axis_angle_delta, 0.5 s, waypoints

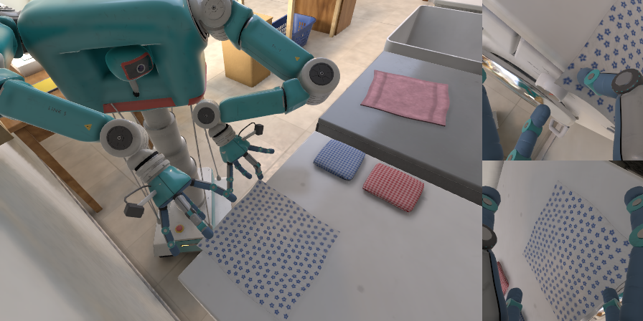R 542 215 135, 53 57 -63, -63 -23 -74, 126, tips 0 -73 123, 72 0 123, 0 72 123, -72 0 123. L 351 331 17, 41 50 -77, 58 51 64, 39, tips 0 26 123, 94 0 110, 0 -26 123, -95 0 109. Camera 768 296 572, -65 1 -76, 8 100 -6

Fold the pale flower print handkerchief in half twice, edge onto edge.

right position: -1.4 -2.8 -4.9; rotation: -0.94 -0.07 0.32 17.7
left position: 0.0 0.0 0.0; gripper: 4.0; thumb: 0.0 0.0 0.0; index: 0.2 0.0 -0.2; middle: 0.0 0.0 0.1; ring: 0.0 0.0 -0.1
